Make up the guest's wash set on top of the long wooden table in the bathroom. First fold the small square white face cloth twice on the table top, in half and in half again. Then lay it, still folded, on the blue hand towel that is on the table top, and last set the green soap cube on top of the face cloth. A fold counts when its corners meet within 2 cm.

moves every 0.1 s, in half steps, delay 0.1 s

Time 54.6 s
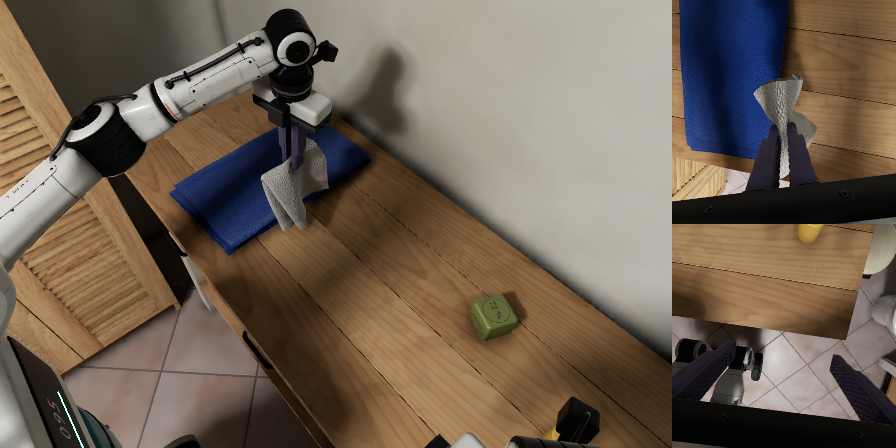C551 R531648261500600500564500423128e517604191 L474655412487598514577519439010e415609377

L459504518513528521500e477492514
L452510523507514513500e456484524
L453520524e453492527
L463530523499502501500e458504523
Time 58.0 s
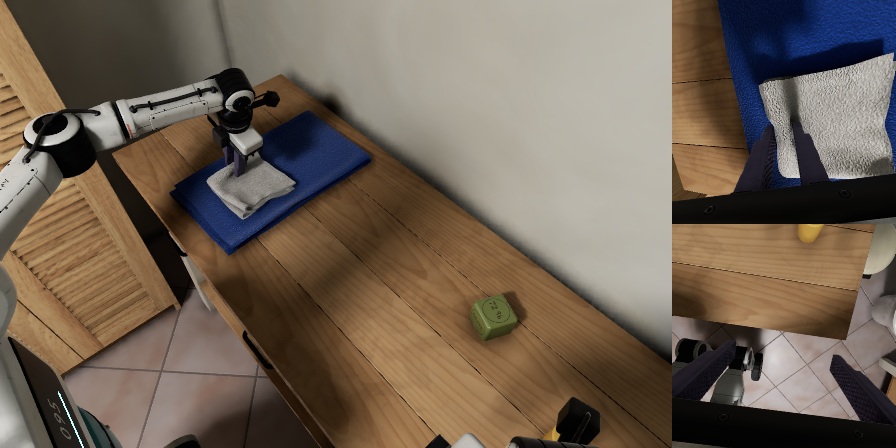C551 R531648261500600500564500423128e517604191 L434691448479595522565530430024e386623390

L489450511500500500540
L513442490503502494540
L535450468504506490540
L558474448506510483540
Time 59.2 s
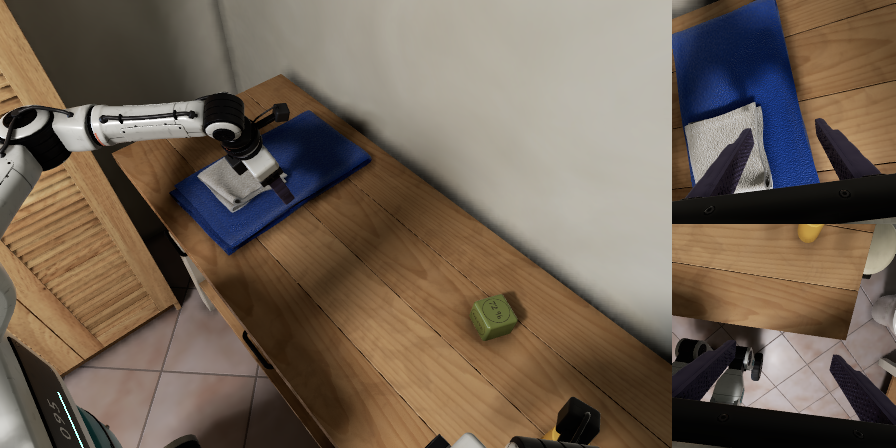C551 R531649261500600500564500423128e517604191 L468681418522592533558515420084e378622392

L582506427507514473500
L584506428507514473500
L584504431506514475500
L582504432506512477500
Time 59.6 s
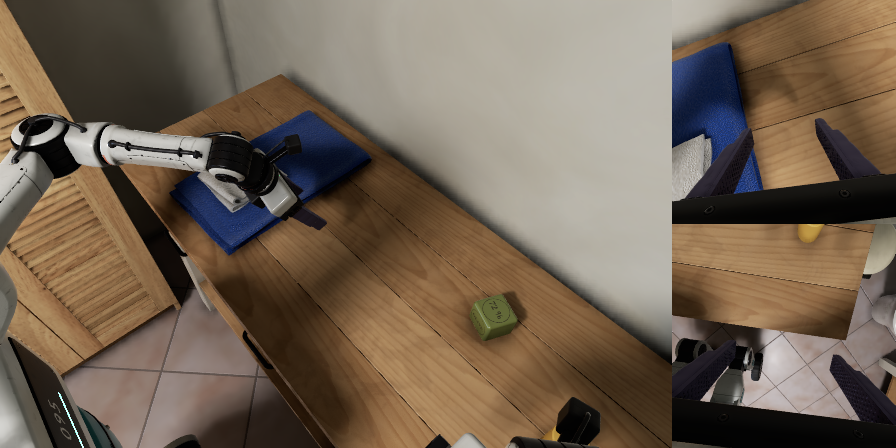C551 R531648261500600500564500423128e517604191 L486682402544583534552508415084e384626391

L582504429506510480500e552516487
L584506431504510482500e559514483
L584504434503510483500
L582504435503508483500
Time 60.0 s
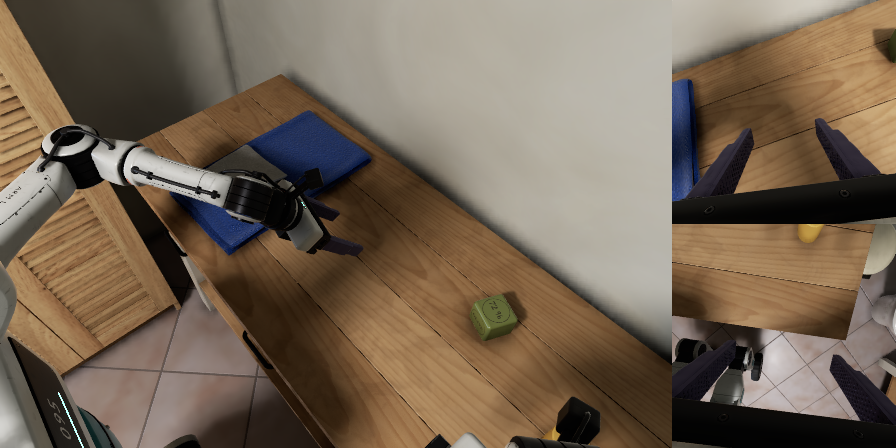C551 R531648261500600500564500423128e517604191 L505683387558574533546504411084e397630387

L584502434506508483500
L585504435506508483500
L585504435506508483500
L585502435504510482500
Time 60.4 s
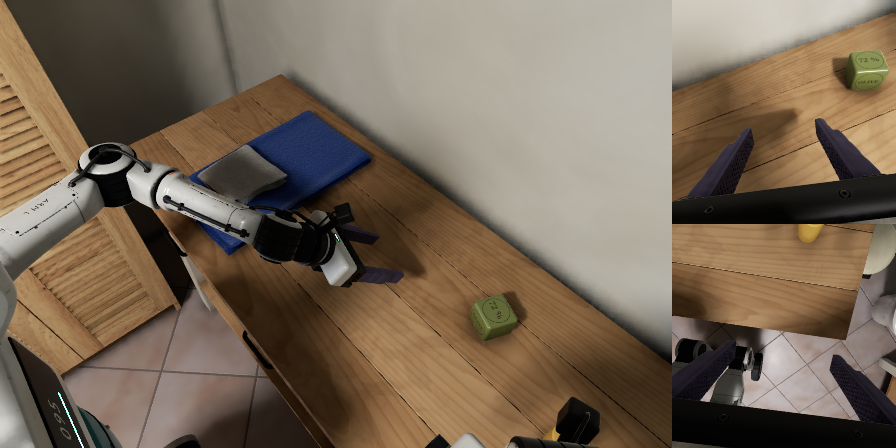C551 R531648261500600500564500423128e517604191 L524684372568566532541502409084e411635380

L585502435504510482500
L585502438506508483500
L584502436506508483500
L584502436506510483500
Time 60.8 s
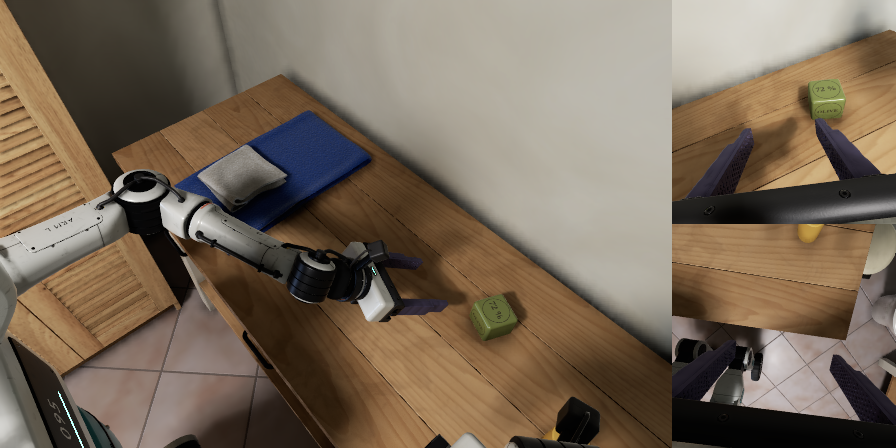C551 R531648261500600500564500423128e517604191 L543685358578555529535501406084e424640368

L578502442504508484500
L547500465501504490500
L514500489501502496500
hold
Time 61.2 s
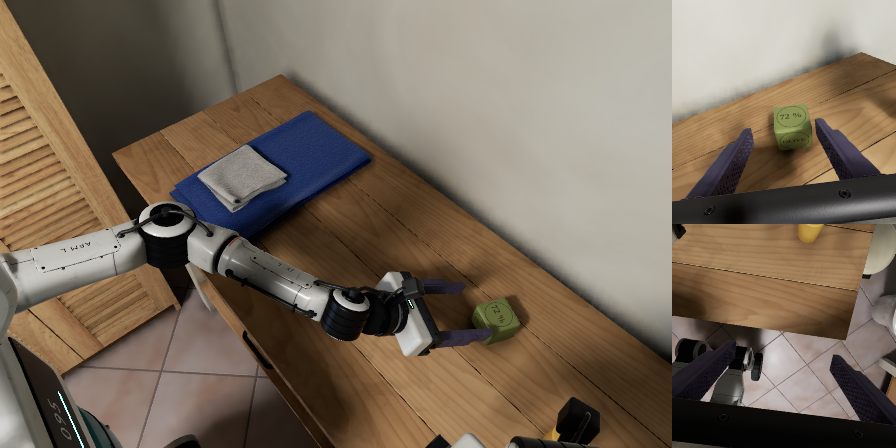C551 R531648261500600500564500423128e517604191 L556685347584548527530500405084e431643359

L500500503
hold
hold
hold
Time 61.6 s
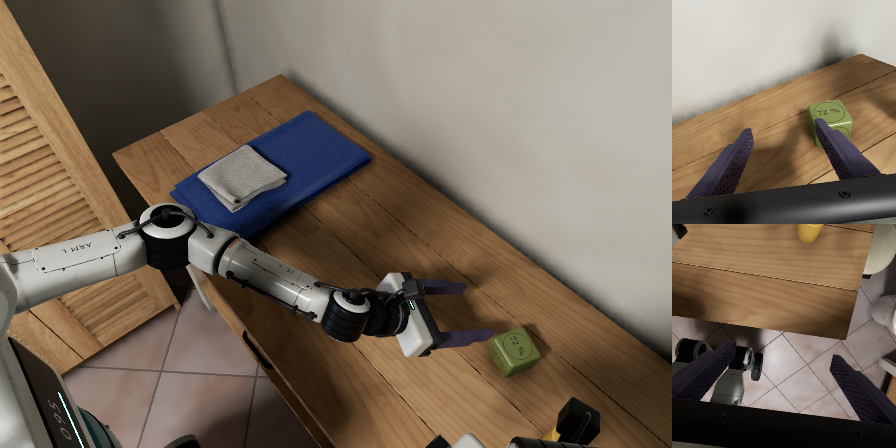C551 R531648261500600500564500423128e517604191 L556685348584547527530500405084e431643359

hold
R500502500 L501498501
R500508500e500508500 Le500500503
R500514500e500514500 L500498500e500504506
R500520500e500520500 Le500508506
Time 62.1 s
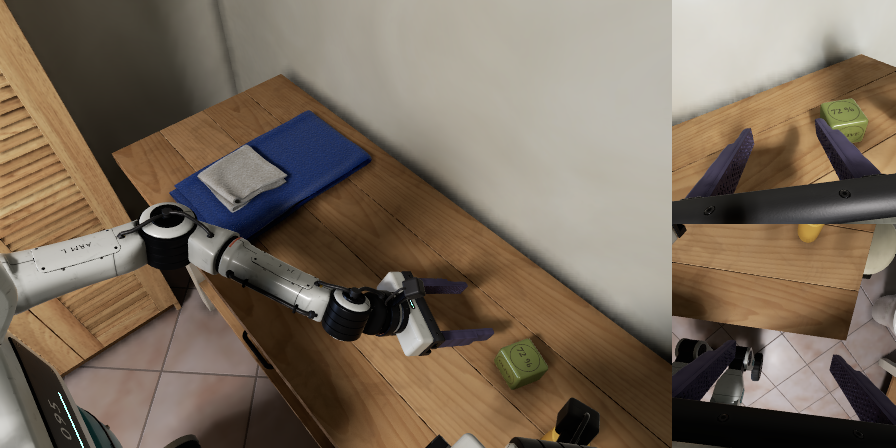C551 R531650261500600500564500423128e516606191 L556685348584547527530500405084e431643359

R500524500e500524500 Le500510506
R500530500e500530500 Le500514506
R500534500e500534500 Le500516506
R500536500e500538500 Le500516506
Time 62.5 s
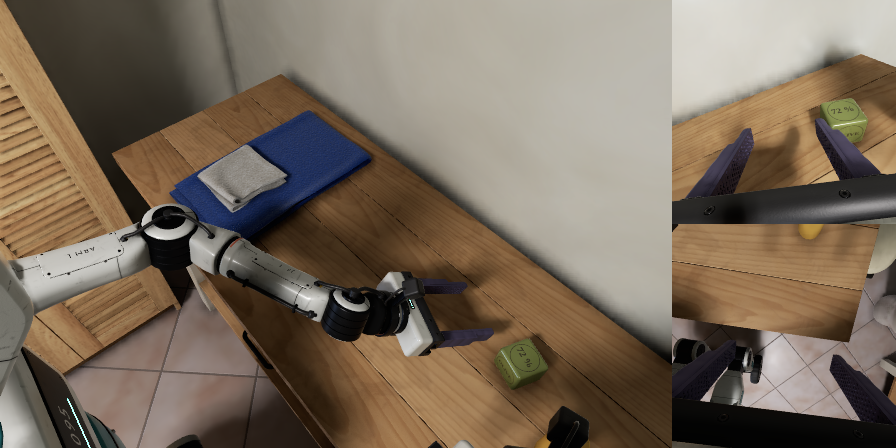C551 R531655261500600500564500423128e516611191 L556685348584547527530500405084e431645360

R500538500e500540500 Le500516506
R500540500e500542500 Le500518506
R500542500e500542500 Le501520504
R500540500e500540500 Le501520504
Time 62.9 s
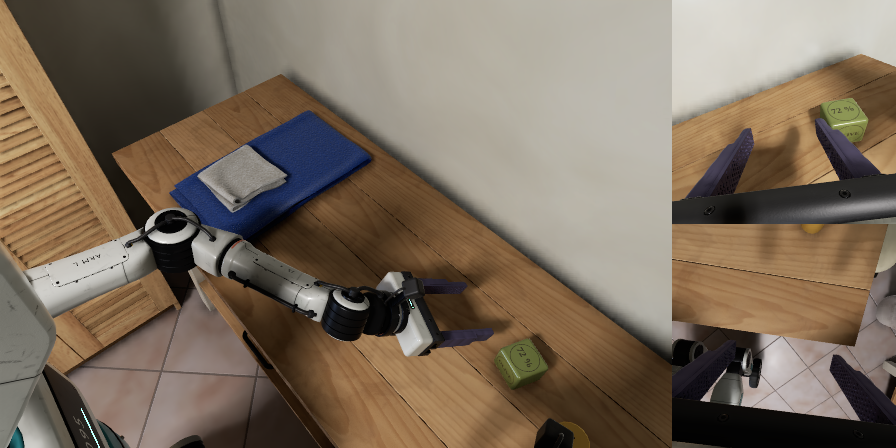C551 R531665261500600500564500423128e516622191 L556685348584547527530501405084e432651362

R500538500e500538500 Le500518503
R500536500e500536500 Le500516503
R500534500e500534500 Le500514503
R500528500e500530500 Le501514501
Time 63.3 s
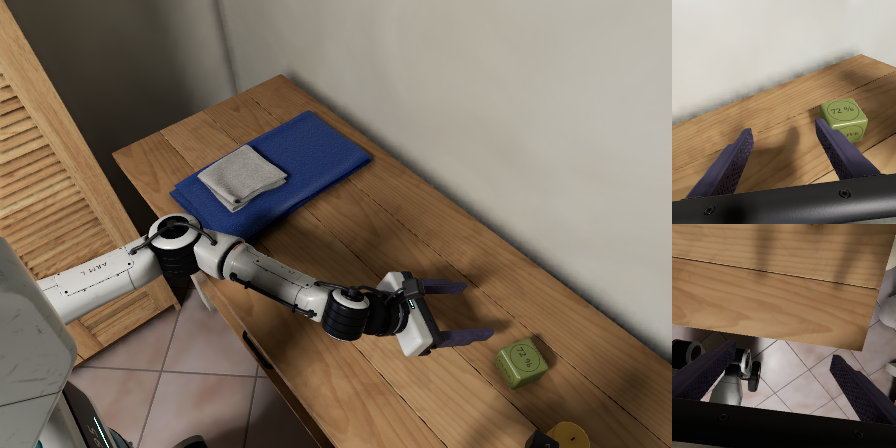C551 R531673261500600500564500423128e516630191 L556685348584547527530500405084e432654362

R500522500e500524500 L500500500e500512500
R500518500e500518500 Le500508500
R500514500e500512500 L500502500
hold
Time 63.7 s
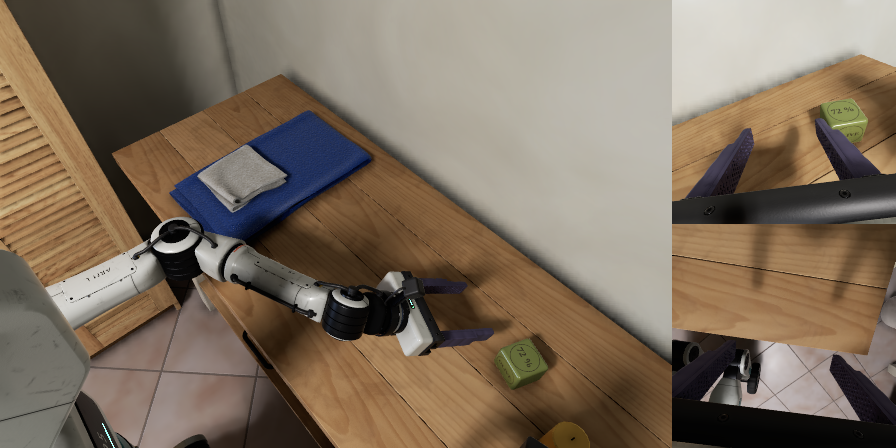C551 R531678261500600500564500423128e516634191 L556685348584547527530500405084e432656362

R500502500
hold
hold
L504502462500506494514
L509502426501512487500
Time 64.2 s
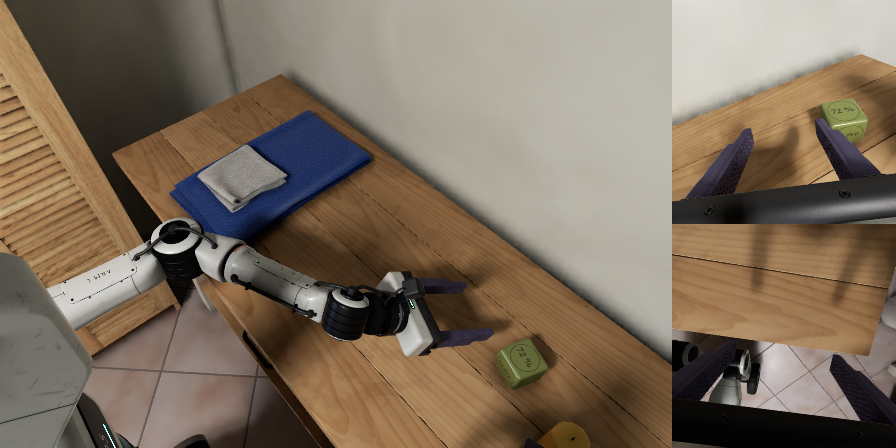C551 R531678261500600500564500423128e516634191 L557685347584547527530500405084e432657362

L511506412503514486500
L517508421503514486500
L528520443503510489500
L538534473
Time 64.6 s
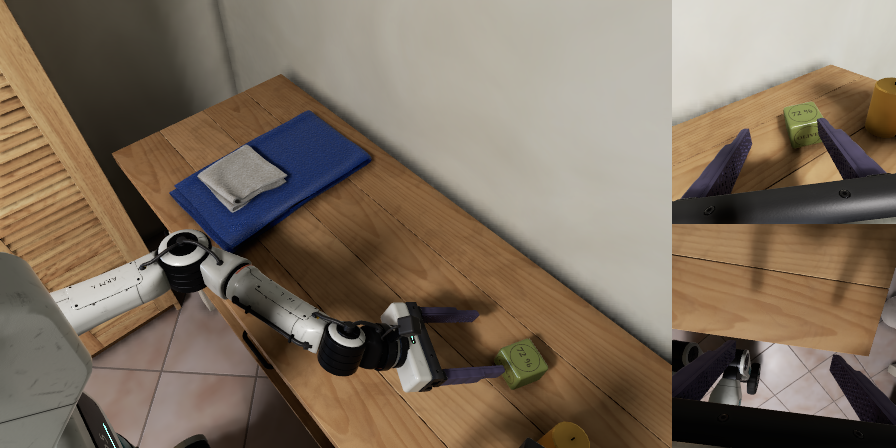C551 R531678261500600500564500423128e516634191 L560686329591537518520500402098e436662356

L544540493500502497500
L542536503
L537528509
L534520509
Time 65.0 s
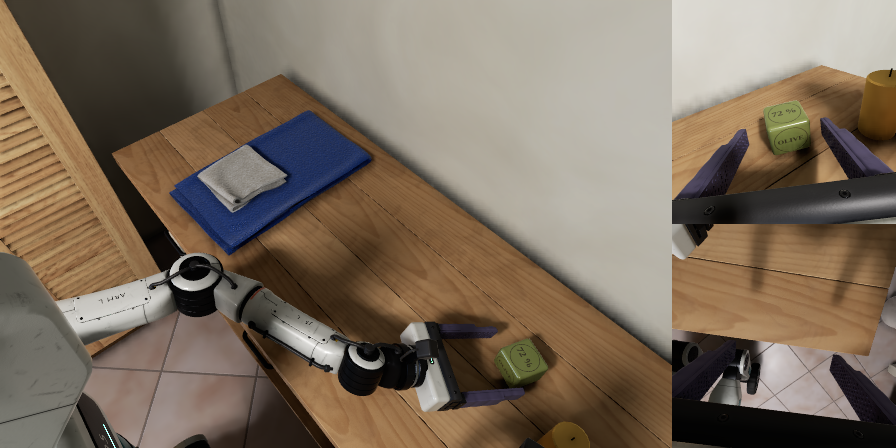C551 R531678261500600500564500423128e516634191 L569694328592535517518500402098e440666347

L533518507
L528516506
L516508504
L504502501
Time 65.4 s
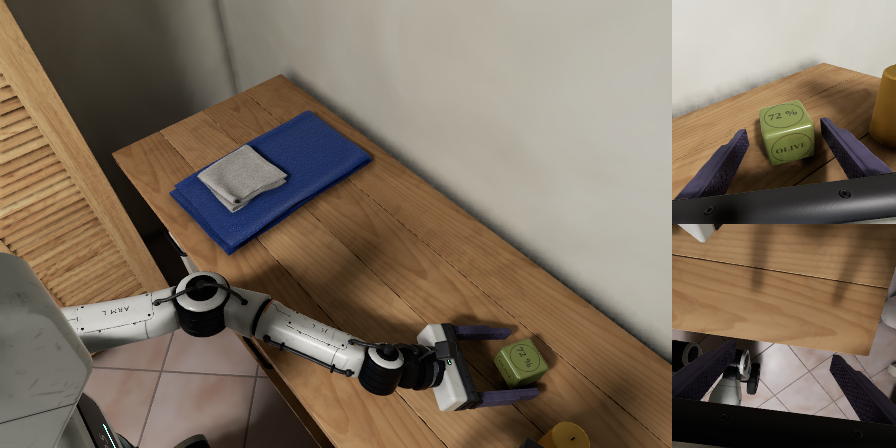C551 R531678261500600500564500423128e516634191 L576698329592535517518500402098e443667341

hold
hold
L500500500500500500460
L500500500500500500460
L500500500500500500460
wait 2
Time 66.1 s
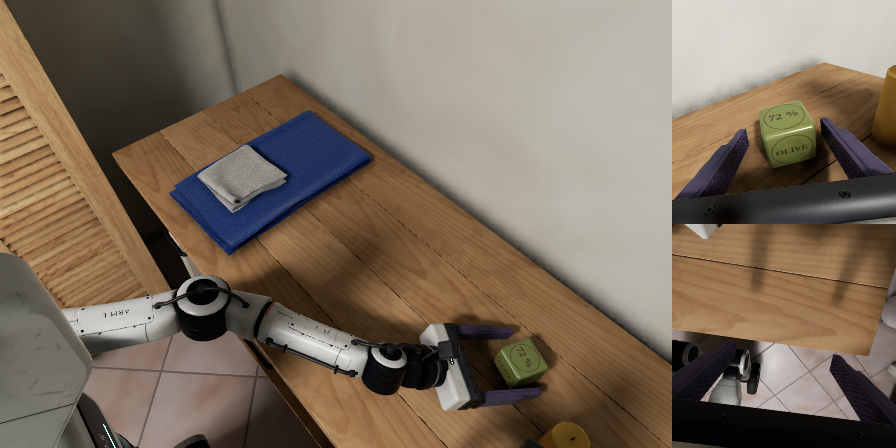C551 R531678261500600500564500423128e516634191 L576698329592535517518500402088e443667341

L500500500500500500460
L500502500500500500490
L500502500500500500490
L500502500499500501490
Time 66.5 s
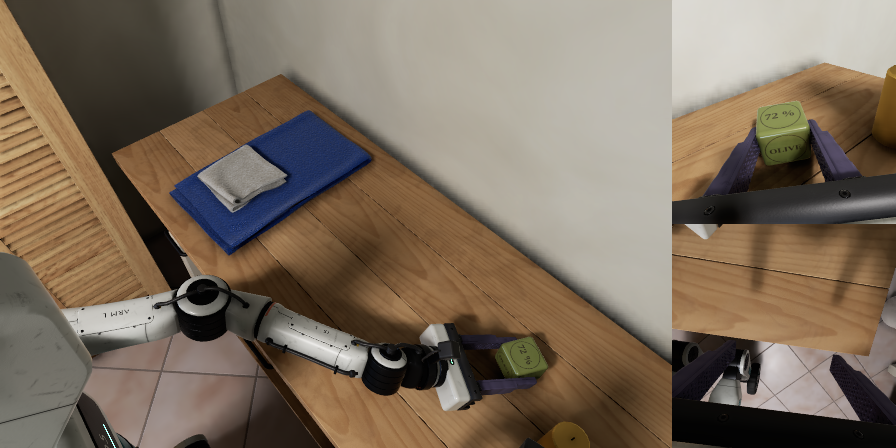C551 R531678261500600500564500423128e516634191 L576698329592535517519500402061e443667340

hold
L499490499
L496472499500502503500
L492454500
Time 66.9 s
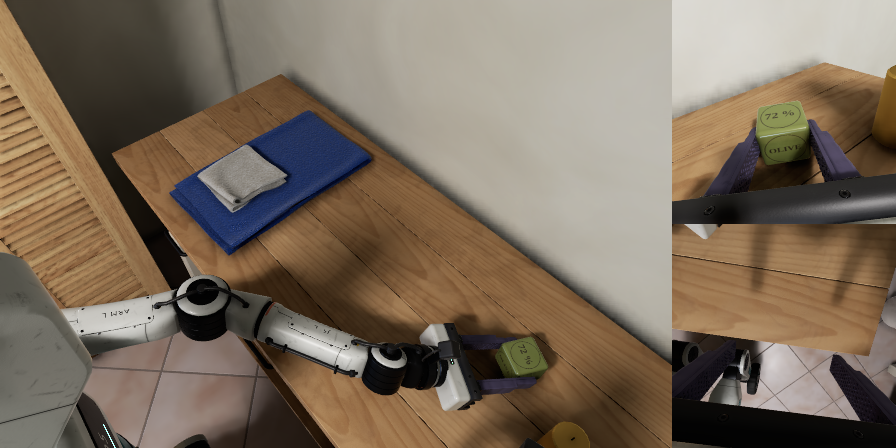C551 R531679261500600500564500423128e516634191 L576697329592536517518499402061e443665342

L489448500
L493462499
L497482500
hold
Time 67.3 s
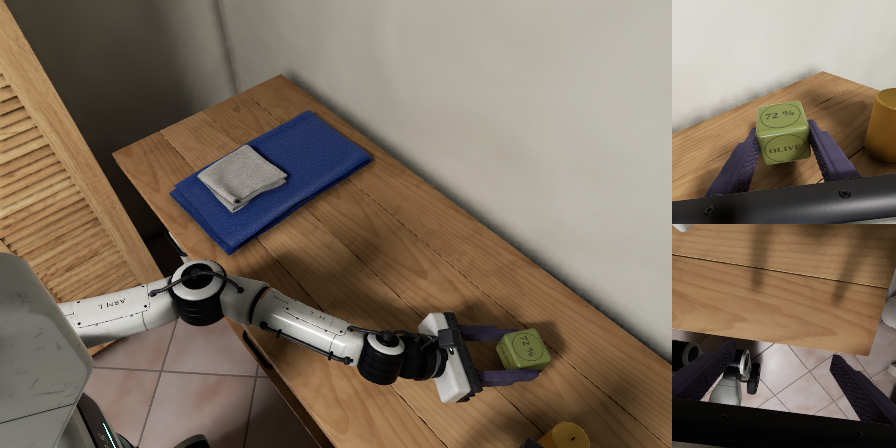C551 R531678261500600500564500423128e516634191 L574688329592537516518500402060e442661345

hold
L467490530501494499500
L433484558501490499500
L419480572499490499500
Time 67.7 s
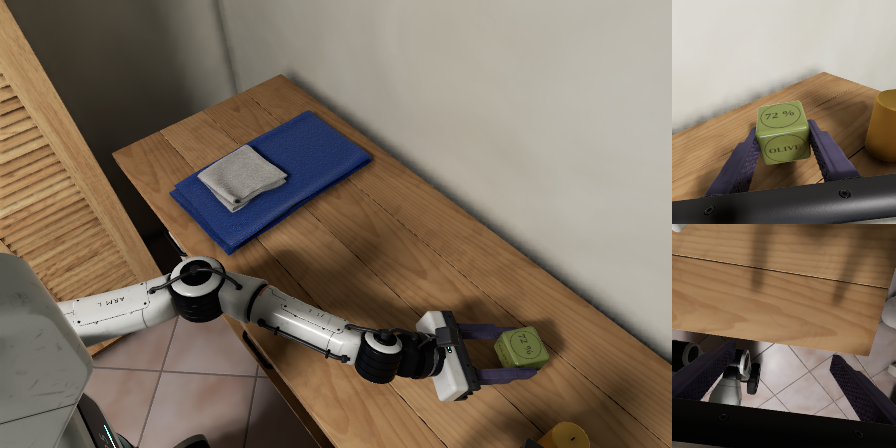C551 R531679261500600500564500423128e516634191 L569687333591536520521501402060e437661354

L421480571499490499500
L422480572500490500500
L422480572500490500500
L421480571500488500500
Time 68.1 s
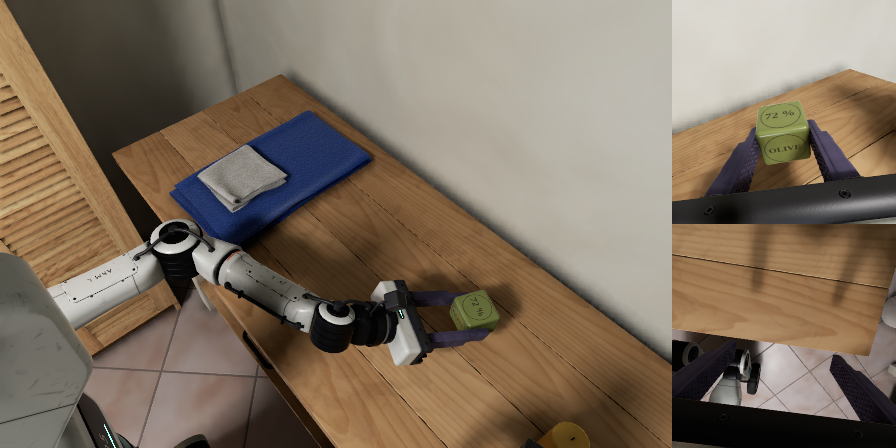C551 R531678261500600500564500423128e516634191 L551683349590536526527500404060e424660371

L421480571500488500500
L421480571500488500500
L421482571500488500500
L421482571500490500500
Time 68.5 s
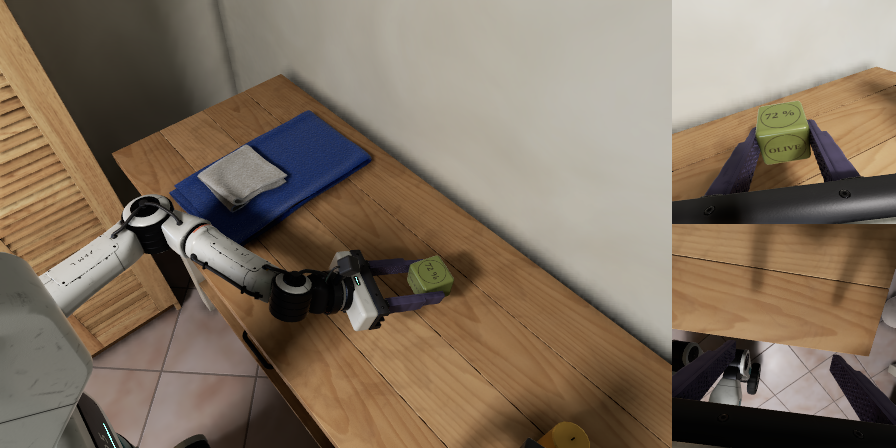C551 R531678261500600500564500423128e516634191 L534679364587536533536500407060e409658382

L419482572500490500500
L419484572500488500500
L419488572500488500500
L419490572500488500500
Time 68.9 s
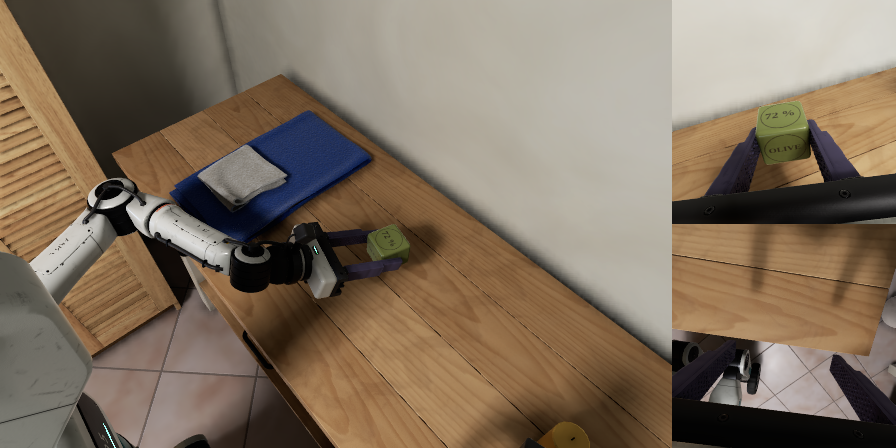C551 R531678261500600500564500423128e516634191 L516676379584536540543500410060e391657389

L419490572500490500500
L419492572501490499500
L419494572501490499500
L419498569501490501500
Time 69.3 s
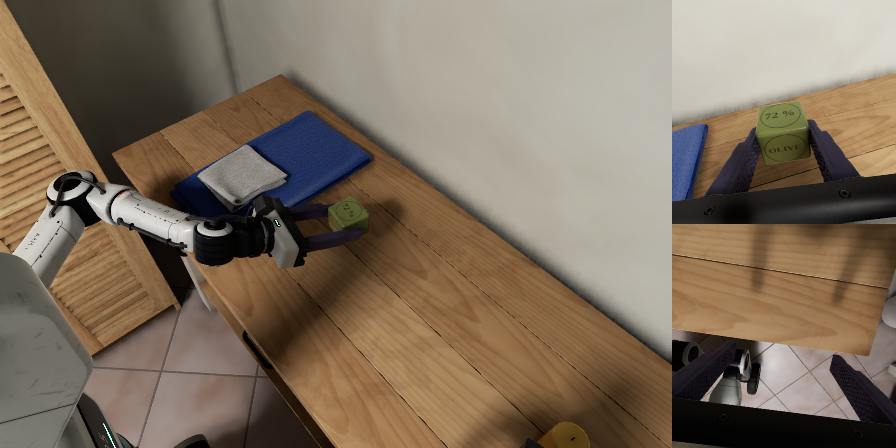C551 R531678261500600500564500423128e516634191 L498674395581535546550500413060e371656392

L419498569500492500500
L419500569500492500500
L421502571500490500500
L419502569500490500500
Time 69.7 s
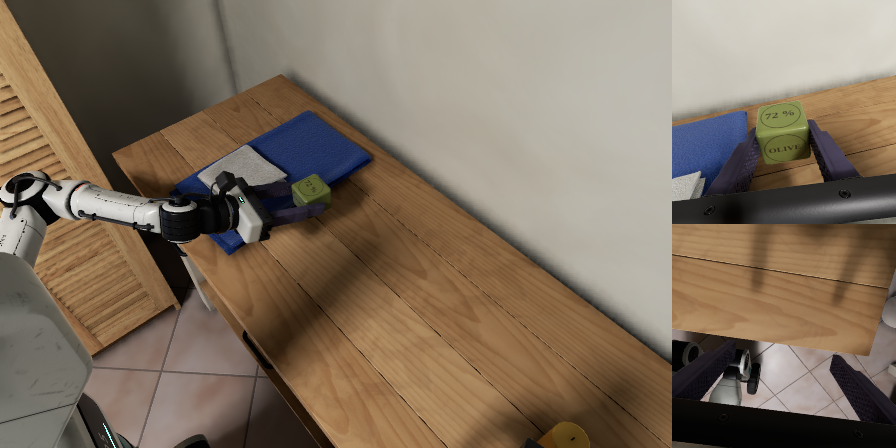C551 R531678261500600500564500423128e516634191 L480674410578535552555500417060e352655390

L419502569500490500500
L419502569500490500500
L421502571500490500500
L419502569500490500500
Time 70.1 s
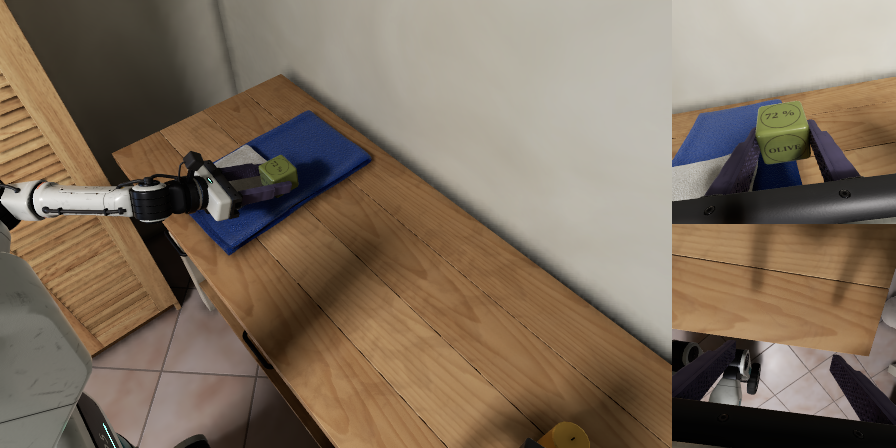C551 R531678261500600500564500423128e516634191 L462675425574536557561499421060e335654383

L419504569501492501500
L426512565503492500500
L436524555501492499500
L462542532500494500500
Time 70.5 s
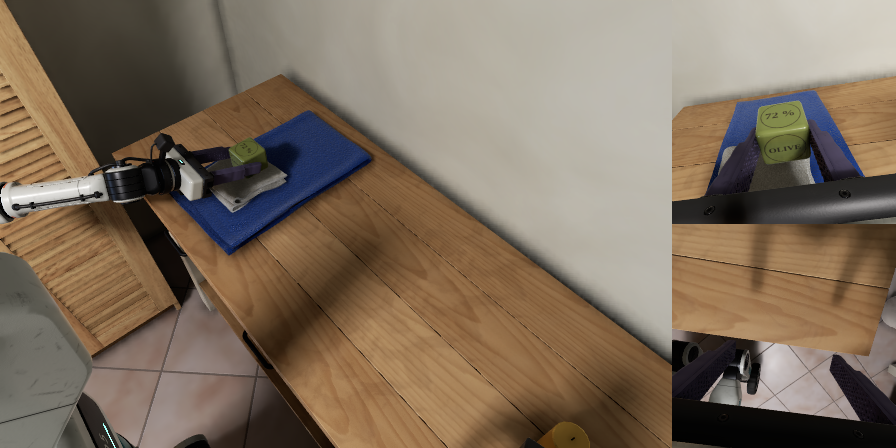C551 R531678261500600500564500423128e516634191 L445677440571535562566500425060e325653377

L484552513
L497546503
L500532497
L500514497
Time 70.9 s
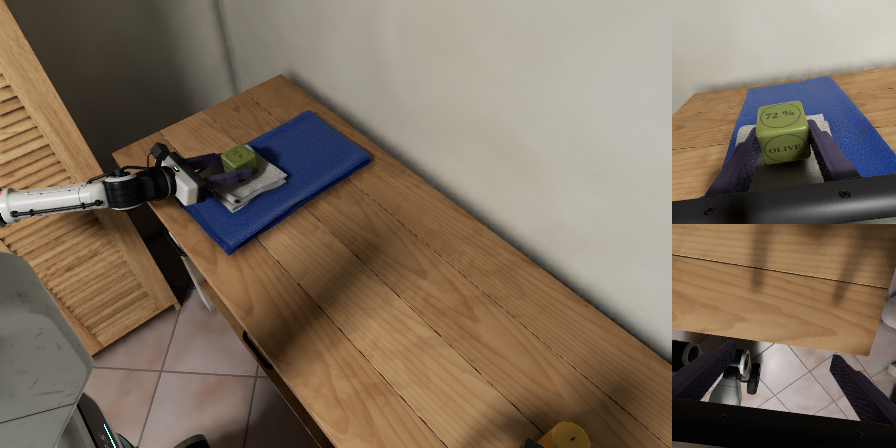C551 R531678261500600500564500423128e516634191 L442687443569535563567500426060e324653376

hold
hold
hold
L500500500500502500530
hold
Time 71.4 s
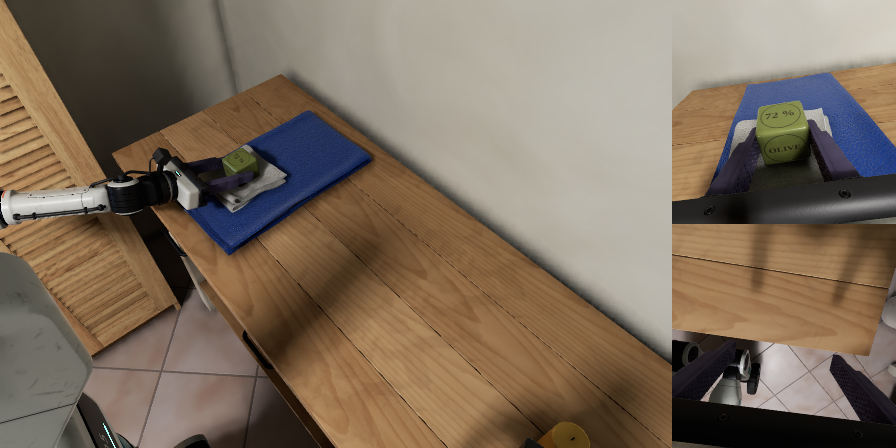C551 R531678261500600500564500423128e516634191 L442688443569535563567500426060e324653376

hold
hold
hold
hold
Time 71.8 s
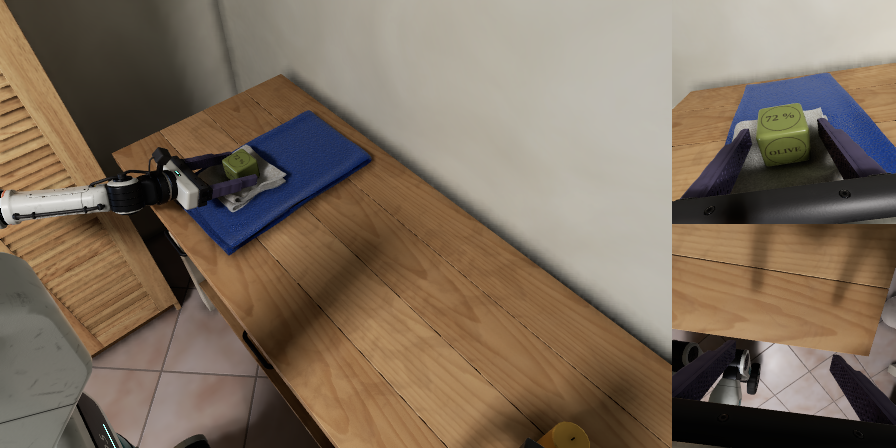C551 R531678261500600500564500423128e516634191 L442688443570535562566500425090e324653376

L494496494
L480486483
L469476472
L466472469e463494469
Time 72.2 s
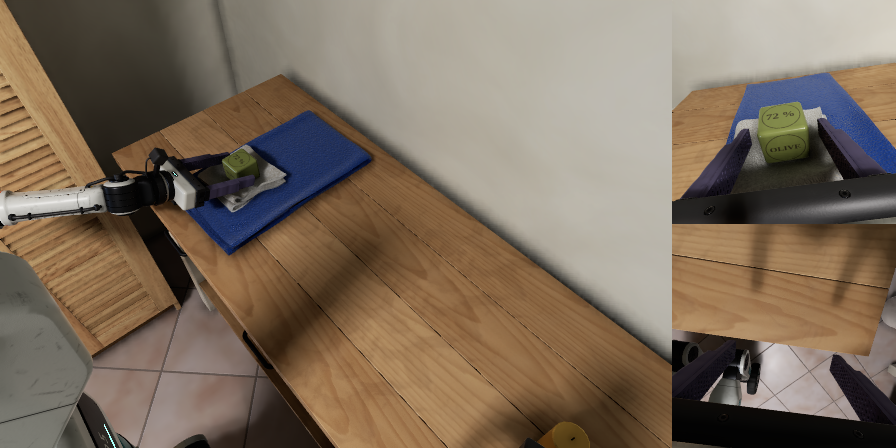C551 R531678261500600500564500423128e516634191 L440687441570535562567500425090e322653375

L468466470e463496469
L469450472e468494467
L473434476e473492470
L479426482
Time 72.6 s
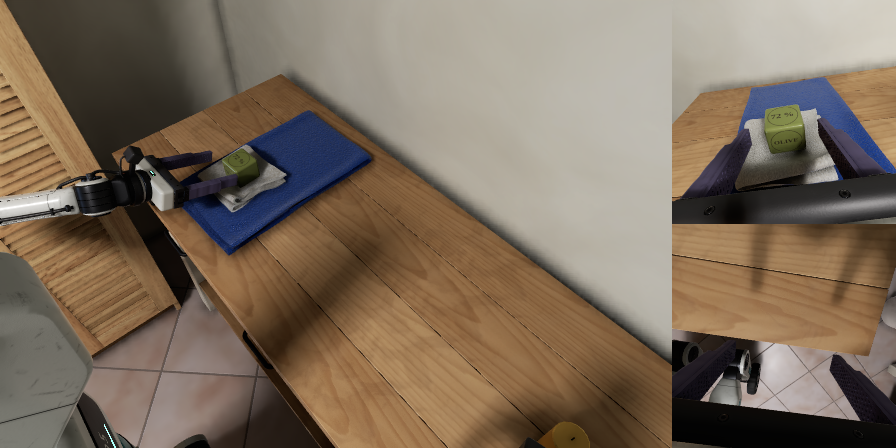C551 R531678261500600500564500423128e516634191 L431676434570535562567500425090e313651366

L482418484
L482414484
L486428486
L494462494
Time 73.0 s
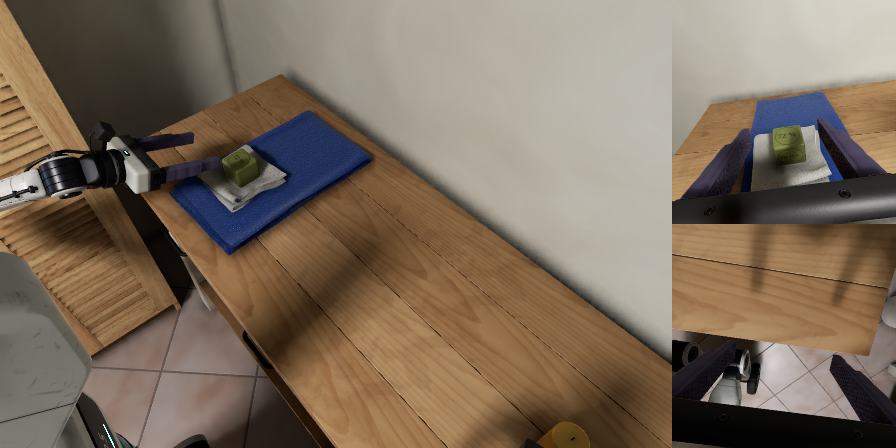C551 R531678261500600500564500423128e516634191 L427658430570535562566500425090e311649363

L500490500
hold
hold
hold
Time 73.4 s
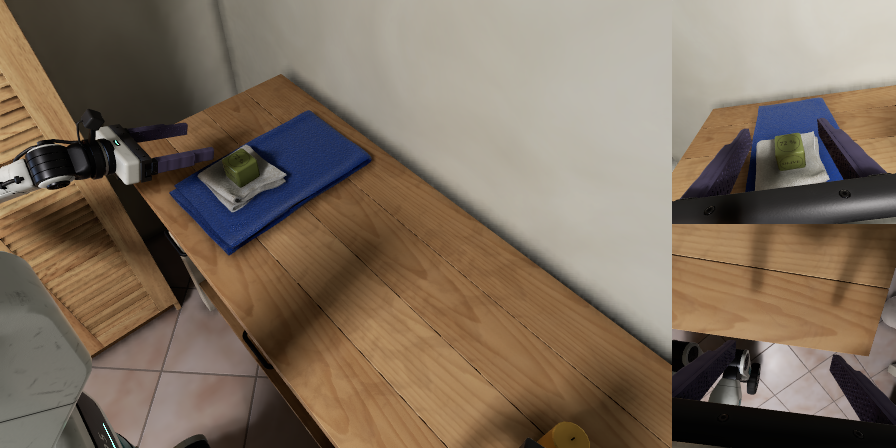C551 R531678261500600500564500423128e516634191 L427656429570535562566500425090e311649363

hold
hold
hold
hold
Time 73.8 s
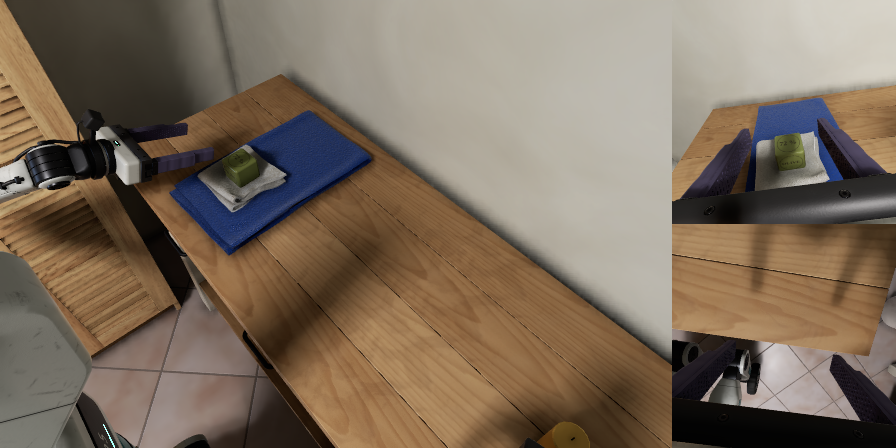C551 R531678261500600500564500423128e516634191 L427656429570535562566500425090e311649363

hold
hold
hold
hold
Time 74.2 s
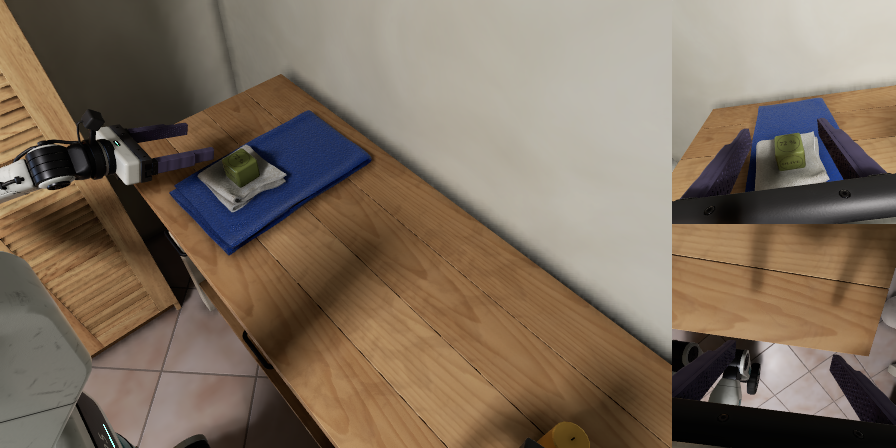C551 R531678261500600500564500423128e516634191 L427656429570535562566500425090e311649363

done
